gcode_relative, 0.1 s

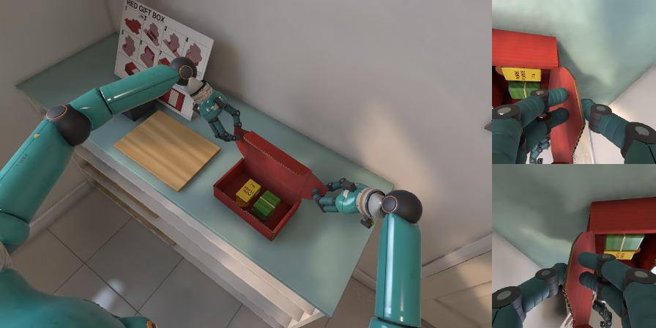R 668 -148 975, 24 62 -75, -97 19 -15, 9, tips 0 -13 145, 12 12 147, -12 13 147. L 684 157 975, 20 -62 -76, 98 15 14, 8, tips 0 12 146, 12 -14 146, -12 -12 147. Base. Camera 216 -170 1645, 49 29 -82, 59 -80 7

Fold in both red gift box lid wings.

T1 G91 G1 X0.0 Y0.0 Z0.0 A0.0 B0.0 C0.0 S0.0
T1 M100 (thumb) 0.0 1.5 0.0
T1 M100 (index) 0.0 -1.4 0.0
T1 M100 (middle) 0.0 -1.5 0.0
T2 G91 G1 X0.0 Y0.0 Z0.0 A0.0 B0.0 C0.0 S0.0
T2 M100 (thumb) 0.0 -1.5 0.0
T2 M100 (index) 0.0 1.2 0.0
T2 M100 (middle) 0.0 1.5 0.0
